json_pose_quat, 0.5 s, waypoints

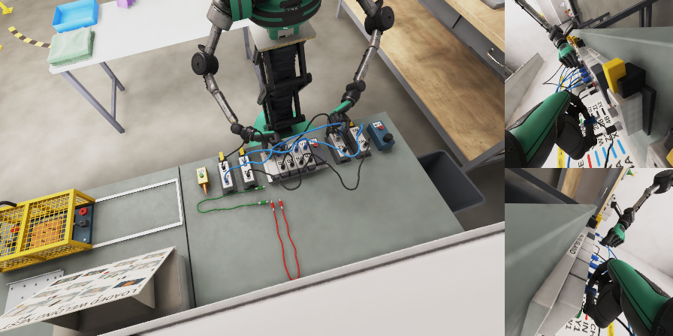R 533 -185 74, 96 24 -16, -23 97 7, 1, tips 13 35 105, 18 58 108, 6 45 62, -10 43 55, -22 42 50. L 534 83 108, 96 -13 -25, 13 99 0, 3, tips 17 -34 106, 18 -58 108, 7 -45 63, -10 -43 55, -22 -42 51. Base. Camera 1037 -351 992, -46 3 -89, 25 96 -9
{"right": {"position": [0.533, -0.185, 0.074], "rotation": [0.639, -0.064, 0.760, 0.101], "gripper": 0.001, "thumb": [0.013, 0.035, 0.105], "index": [0.018, 0.058, 0.108], "middle": [0.006, 0.045, 0.062], "ring": [-0.010, 0.043, 0.055], "little": [-0.022, 0.042, 0.050]}, "left": {"position": [0.534, 0.083, 0.108], "rotation": [0.609, 0.054, 0.790, -0.041], "gripper": 0.003, "thumb": [0.017, -0.034, 0.106], "index": [0.018, -0.058, 0.108], "middle": [0.007, -0.045, 0.063], "ring": [-0.010, -0.043, 0.055], "little": [-0.022, -0.042, 0.051]}, "base": [0.000, 0.000, 0.000]}

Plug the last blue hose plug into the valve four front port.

{"right": {"position": [0.533, -0.185, 0.073], "rotation": [0.636, -0.065, 0.763, 0.100], "gripper": 0.000, "thumb": [0.019, 0.049, 0.097], "index": [0.022, 0.043, 0.098], "middle": [0.006, 0.044, 0.063], "ring": [-0.010, 0.041, 0.057]}, "left": {"position": [0.536, 0.082, 0.107], "rotation": [0.608, 0.054, 0.791, -0.041], "gripper": 0.000, "thumb": [0.018, -0.041, 0.102], "index": [0.019, -0.050, 0.104], "middle": [0.007, -0.044, 0.063], "ring": [-0.010, -0.043, 0.056]}}
